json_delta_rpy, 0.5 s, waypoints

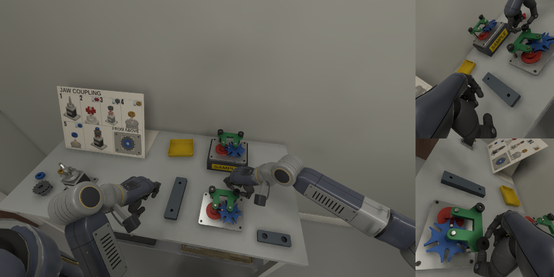R 443 -43 75, -4 1 -100, 42 91 0, 14, tips 17 26 107, 17 66 108, 6 45 63, -10 43 56, -22 41 51. L 322 234 142, 0 0 -100, -94 34 0, 20, tips 17 -22 106, 17 -71 108, 6 -44 74, -10 -40 66, -21 -39 59. Base. Camera 112 12 685, 69 11 -72, 16 -99 0

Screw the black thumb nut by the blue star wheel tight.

{"right": {"position": {"x": -12.7, "y": -5.2, "z": -1.0}, "rotation": {"roll": -0.2, "pitch": -0.2, "yaw": 0.0}, "grip": 0.22, "thumb": {"thumb_x": -0.7, "thumb_y": -4.3, "thumb_z": -0.9}, "index": {"index_x": -1.1, "index_y": 6.1, "index_z": -0.5}, "middle": {"middle_x": 0.0, "middle_y": -1.7, "middle_z": 10.0}, "ring": {"ring_x": 0.1, "ring_y": -2.5, "ring_z": 7.8}, "little": {"little_x": 0.8, "little_y": -1.9, "little_z": 6.3}}, "left": {"position": {"x": 0.6, "y": 0.0, "z": -0.2}, "rotation": {"roll": -0.2, "pitch": -0.1, "yaw": -0.3}, "thumb": {"thumb_x": 0.5, "thumb_y": 0.1, "thumb_z": 0.2}, "middle": {"middle_x": 0.0, "middle_y": 0.1, "middle_z": -0.7}, "ring": {"ring_x": -0.1, "ring_y": 0.0, "ring_z": 0.0}, "little": {"little_x": 0.3, "little_y": 0.1, "little_z": -0.1}}, "base": {"forward": 0.2, "left": 0.2, "turn_left": 0.0}}
